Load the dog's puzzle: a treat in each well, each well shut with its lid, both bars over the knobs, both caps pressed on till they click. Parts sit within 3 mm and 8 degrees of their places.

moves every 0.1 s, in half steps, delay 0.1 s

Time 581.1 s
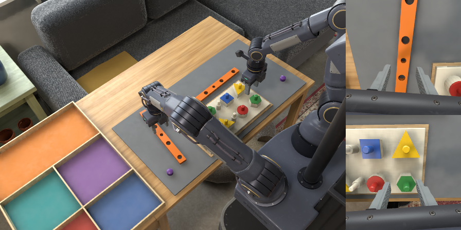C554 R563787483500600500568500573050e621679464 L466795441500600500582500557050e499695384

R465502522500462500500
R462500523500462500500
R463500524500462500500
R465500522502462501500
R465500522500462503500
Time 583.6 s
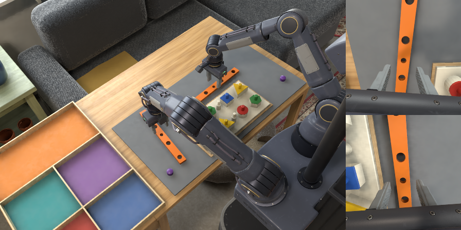C554 R525804506500600500433500574050e591706488 L466795441500600500582500557050e499695384

R503528500
R503516500
hold
hold
hold
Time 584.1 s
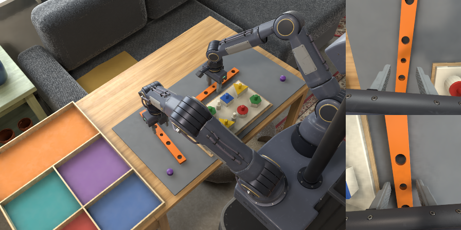C554 R526810506500600500433500574050e589708489 L466795441500600500582500557050e499695384

R501498498500500500472
hold
hold
hold
hold
hold
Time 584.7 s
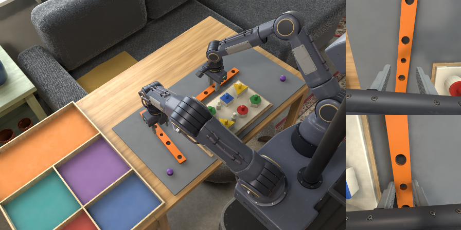C554 R526810506500600500433500574032e589708489 L466795441500600500582500557050e499695384

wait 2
R501492498
R501482498
R501464498
R501450498
R501430496
R502424486
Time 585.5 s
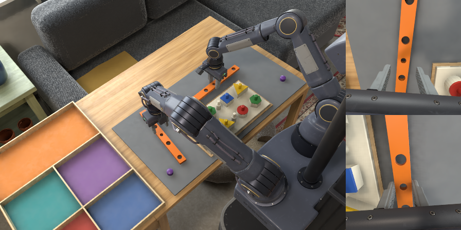C554 R526804506500600500433500574032e591705488 L466795441500600500582500557050e499695384

R506430460
R508448433500502500500
R509470410
R510490406500502500500
R509498407
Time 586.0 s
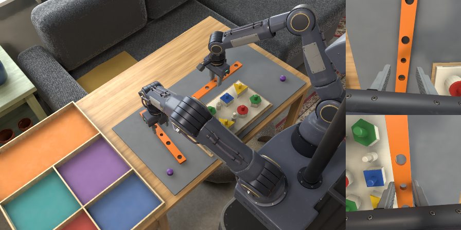C554 R527789494500600500434500575032e596696481 L466795441500600500582500557050e499695384

R508498420
R507502437
R506506450
R505508470
R502506489
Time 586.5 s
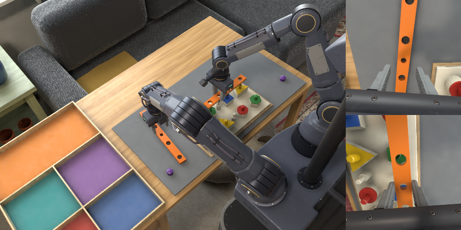C554 R528790475500600500434500575032e596691474 L466795441500600500582500557050e499695384

R503504497
hold
hold
hold
R502500501
R502500501500502500500
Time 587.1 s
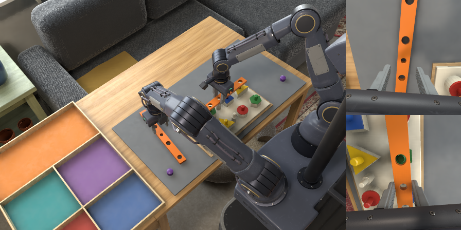C554 R528791473500600500434500575032e596691474 L466795441500600500582500557050e499695384

R503502500
R503502500
R503504500
R503504500
R501504498
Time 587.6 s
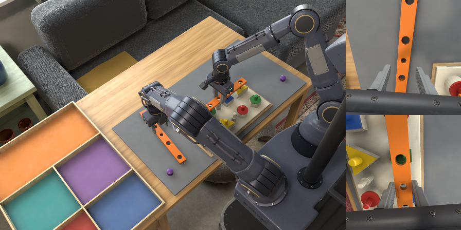C554 R529792474500600500435500576032e595692474 L466795441500600500582500557050e499695384

R501504498
R500504500
R503504500
R503504500
R503506500
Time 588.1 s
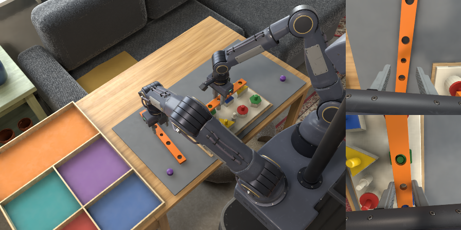C554 R529794474500600500435500576032e595692474 L466795441500600500582500557050e499695384

R503508500
R503508500
R501506498
R501508498
R503508500
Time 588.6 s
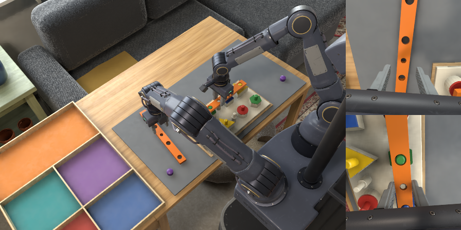C554 R528796474500600500435500576032e594693475 L466795441500600500582500557050e499695384

R503508500
R502506501
R502506501
R502504501
R501504498
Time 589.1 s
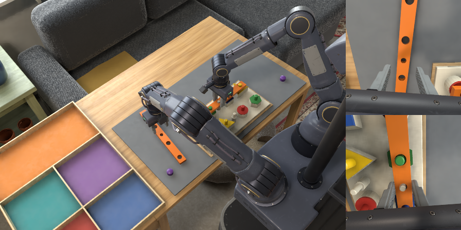C554 R529798474500600500435500576032e593694475 L466795441500600500582500557050e499695384

R501502498
R503502500
R503502500
R503504500
R503498500
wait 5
R501498498500500500514
hold
hold
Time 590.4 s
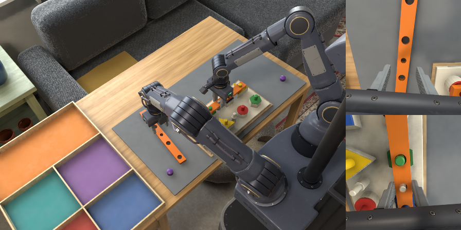C554 R529799474500600500435500576032e592694475 L466795441500600500582500557050e499695384

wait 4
R503500500
hold
hold
R503498500500500500503
R503490500
R503480500
R503464500
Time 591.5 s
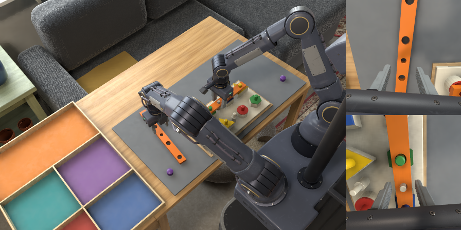C554 R529798474500600500435500576046e593694475 L466795441500600500582499557050e499695384

R509454502500500500503
R519454509502500501503
R532460518500502500503
R546476524500506500503
R553490527500514500495
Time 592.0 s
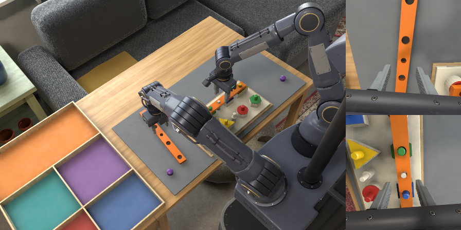C554 R532789476500600500435500576049e600690474 L466795441501600500582499557050e499695384

R554498526500522500500
R553500527500530500500
R551500526500534500505
R553500527500538500500
R556498527500540500500
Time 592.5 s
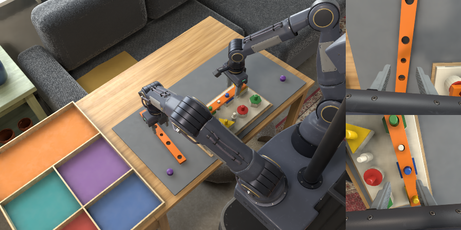C554 R545788483500600500452500588049e610686473 L466795441501600500582499557050e499695384

R553498525500538500500
R553498525500538500500
R556498524500540500500
R557500526500540500500 L503504500
R556502527500538500500 L503512500
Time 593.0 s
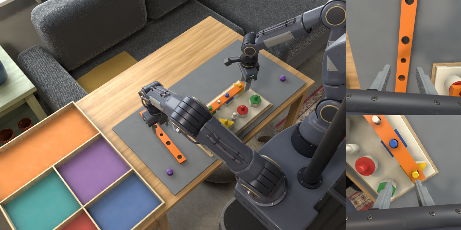C554 R559787490499600500486500599044e620683471 L466795441501600500582500557050e499695384

R554500526500538500500 L503524497
R553498525500538500500 L503532497
R553498525500538500500 L501542498
R551500526500538500500 L500546500
R554500526498540499500 L498542499
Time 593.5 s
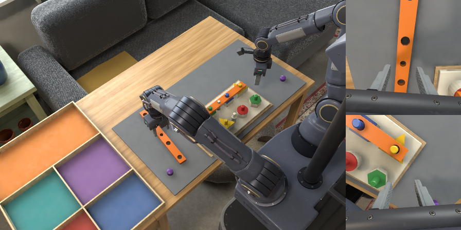C554 R574788497499600500524500597044e630681468 L466804441501600500582499557050e496699387

R554498526500538500500 L500532500
R554498526500538500500 L500520500
R554498526501538498500 L501512498
R554498526501538498500
R554498526500538500500
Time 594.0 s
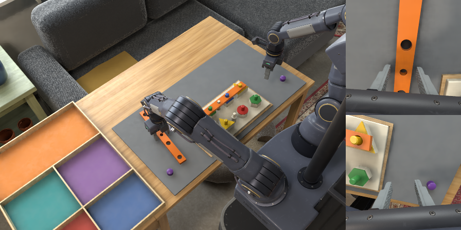C554 R586788504499600500553500585044e635680466 L466810442500600500582500557050e494701389

R554498526500534500500
R551500526500528500500
R551500526500520500500
R550506525500512500500
R543520521
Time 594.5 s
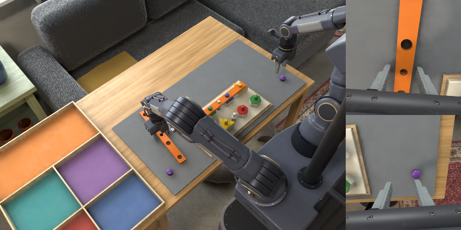C554 R600788511499600500574500567044e639680464 L466810441500600500582500557050e494701389

R537534519
R523542510
R511540502
R504530498
R503516500
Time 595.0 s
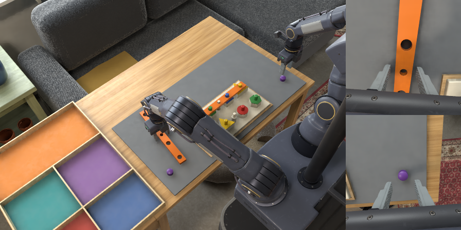C554 R607796515499600500575500566044e638681468 L466810442500600500582500557050e494701389

R500506500
hold
hold
R501498498
L500498500500500500472
hold
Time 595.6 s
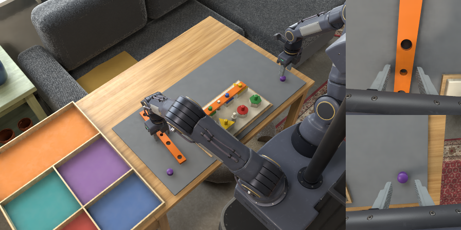C554 R607798515500600500575500566044e636682470 L466810441500600500582500557050e494701389

hold
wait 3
L501500498
hold
hold
L501492498
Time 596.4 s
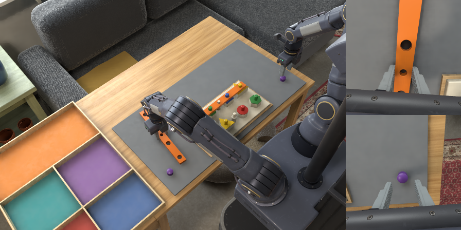C554 R607798515500600500575500566044e637682470 L466810442501600500582500557032e494701389

L501480498
L501462498
L501450498
L501444498
L503444500
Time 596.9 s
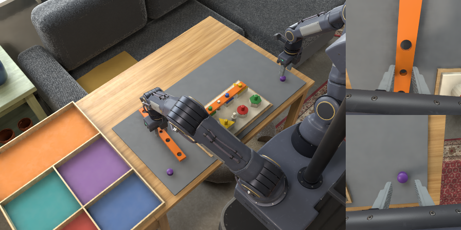C554 R607798515500600500575500566044e637682470 L466801441500600500582500557032e497697386

L511444499
L521446500500504500500
L536456505500510500500
L547468509500518500500
L556482509500528500500
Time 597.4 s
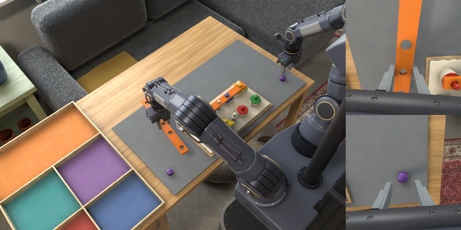C554 R607798515500600500575500566044e637682470 L471790442500600500584500554032e502692382

L559490509500536500500
L559496509500538500500
L559496509500538500500
L562496508500538500500
L562496508500538500500
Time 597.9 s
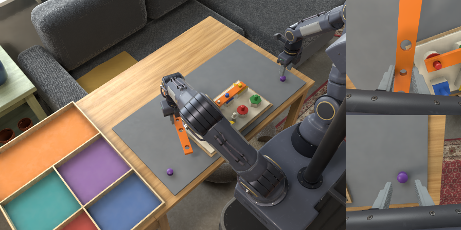C554 R607798515500600500575500566044e637682470 L487788445500600500598500521032e506688381

L562498508501538498500
L560498510501538498500
L559498511500538500500
L559498511500538500500
L559500509500538500500
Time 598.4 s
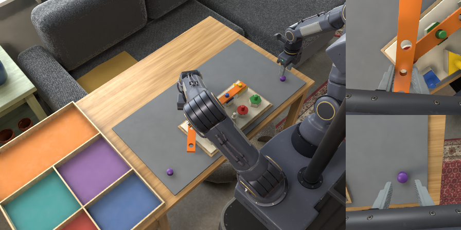C554 R608798515500600500575500566044e637682470 L503788448500600500599500486032e508687382

L556500509500538500500
L559500509500540500500
L559500511500538500500
L559500511500538500500
L560498510501540498500
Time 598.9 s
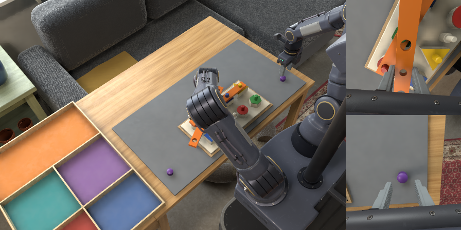C554 R608798515500600500575500566044e636682470 L516788451500600500590500457032e510687385

L557496507501538498500
L557498507500536500500
L557500507500534500500
L559500509500528500500e502506525
L559500509500518500500
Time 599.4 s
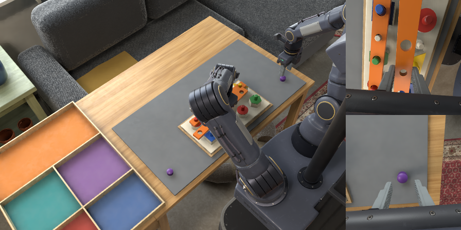C554 R608798515500600500575500566044e636682470 L531788454500600500571500430032e512688390

L559502509500510500500
L550508509
L540512506501502498500
L523512504
L508510499
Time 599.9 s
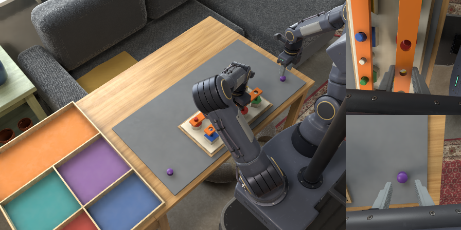C554 R608798515500600500575500566044e636682470 L543790456500600500566500425032e514689397

hold
hold
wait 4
L500500497
hold
L500502497
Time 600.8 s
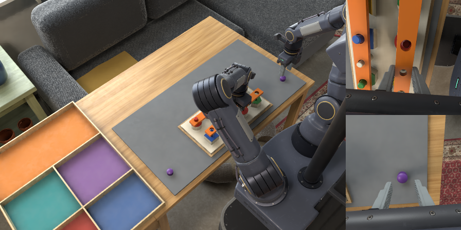C554 R608798515500600500575500566044e636682470 L544792456501600500566500425032e514689398

L500504497
L501504498
L501504498
L501504498
L500504497
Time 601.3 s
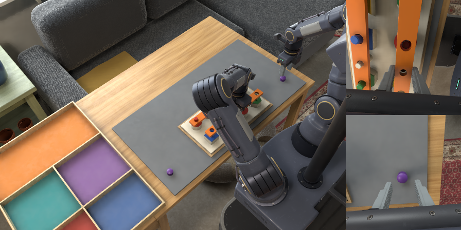C554 R608798515500600500575500566044e636682470 L544793456501600500566500425032e514690399

L500504497
L500506497
L501508498
L501508498
L500508497
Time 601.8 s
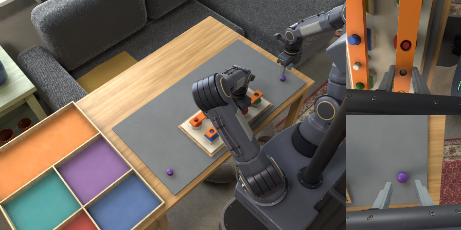C554 R608798515500600500575500566044e636682470 L544795456501600500566500425032e514690400

L500508497
L501508498
L501506498
L501506498
L501506498
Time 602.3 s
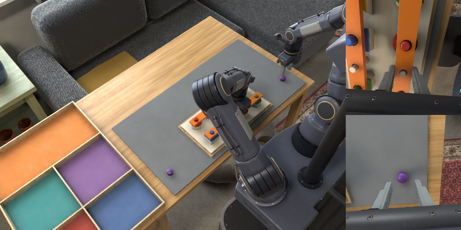C554 R608798515500600500575500566044e636682470 L544797456501600500566500425032e514691402

L501506498
L501504498
L500504497
hold
L500502497
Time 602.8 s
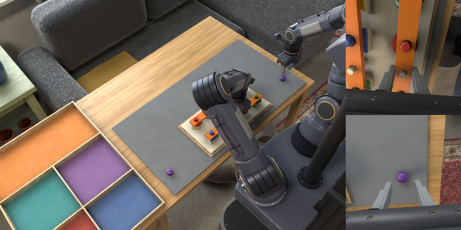C554 R608798515500600500575500566044e636682470 L544799456501600500566500425032e514691402

L501502498
hold
L501502498
L500498497
hold
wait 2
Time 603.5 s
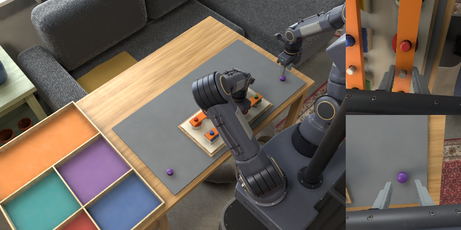C554 R608798515500600500575500566044e636682470 L544799456500600500566500425032e514691402

hold
hold
L501500498500500500515
L501500498500500500514
hold
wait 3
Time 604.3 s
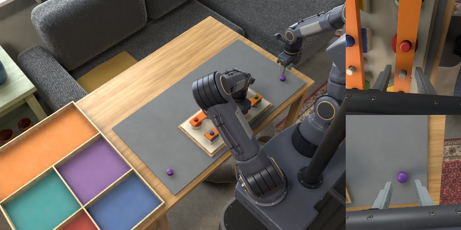C554 R608798515499600500575500566044e636682470 L544799456500600500566500425046e514692403

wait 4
L500490497502500501503
L500480497
L500464497
L494454495
L483452486500500500495
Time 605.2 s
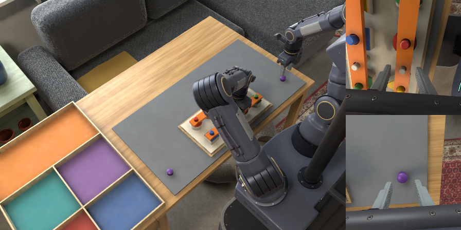C554 R608798515499600500575500566044e636682470 L544793455500600500566500425049e515689398

L470460474500498500500
L464478466498494499500
L457490461500488500505
L456498459500478500500
L453496459500470500500
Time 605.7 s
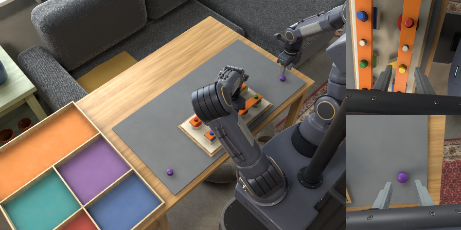C554 R608798515500600500575500566044e636682470 L536787448500600500570500429044e513686388

L452496461500464500500
L452498461500462500500
L453498459500460500500
L453500459500460500500
L453500459500460500500
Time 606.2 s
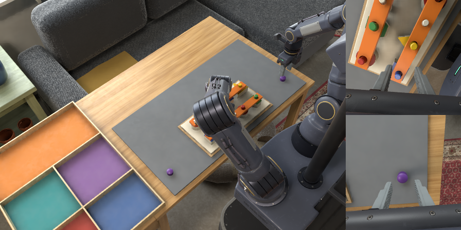C554 R608798515500600500575500566044e636682470 L523787439500600501590500456044e514683377

L455500461500462500500
L453500459500462500500
L456500459500462500500
L454500458500460500500
L454500458499460502500
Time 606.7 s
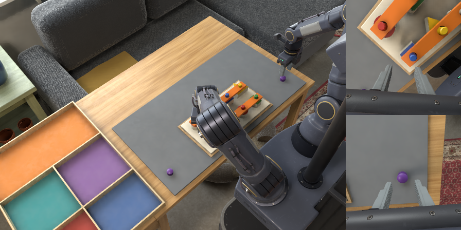C554 R608798515500600500575500566044e636682470 L512787429501600501599500489044e516681367

R500506497 L453498459499460502500
R500516497 L455498461500462500500
R500530497 L453498459500460500500
R500538497 L456500459500460500500
R501542498 L454500458500460500500
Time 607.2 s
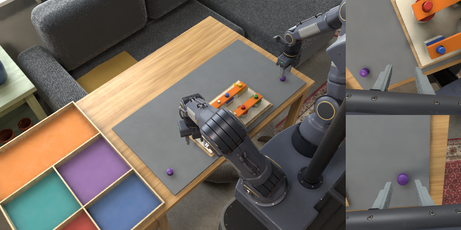C554 R607803515500600500575500566044e635683472 L500787419500600501597500524044e519680361

R501538498 L454498458500460500500
R501526498 L456498459499462502500
R500514500 L456498459499462502500
L456500459500466500500
L454500458500470500500
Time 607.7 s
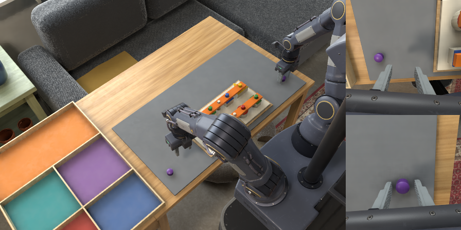C554 R607810515500600500575500566044e631686478 L488787408500600500583500556044e520680357

L453502457500480500500
L453504459500490500500
L459520467
L469534478
R501500498 L483544486
